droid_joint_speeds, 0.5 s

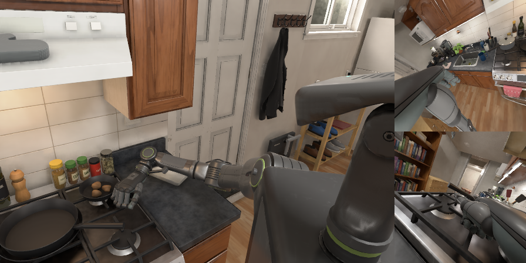R joints 16 52 65 114 -89 -76, 547 -504 943, -1 48 -88, 43 80 43, 0, tips 76 114 94, 25 51 94, 6 51 97, -12 49 88, -33 52 87. L joints 21 146 110 137 -58 21, 442 405 1521, 0 0 -100, -100 0 0, 114, tips 18 13 147, 25 -124 148, 5 -124 149, -15 -125 145, -33 -123 122. Torso joints 827. Camera 224 252 1700, 9 -89 -44, -99 -13 6

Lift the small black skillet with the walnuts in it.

[-0.01, -0.01, 0.02, -0.02, 0.04, -0.04, 1.00, 0.000, 0.000, 0.000, -0.001, -0.004, -0.020, 0.003, -0.003, -0.023, 0.000, -0.003, -0.019, 0.001, -0.002, -0.003, -0.01, 0.00, 0.00, 0.00, 0.00, 0.00, 0.00, 0.000, 0.000, 0.000, 0.000, 0.000, 0.000, 0.000, 0.000, 0.000, 0.000, 0.000, 0.000, 0.000, 0.000, 0.000, 0.000]
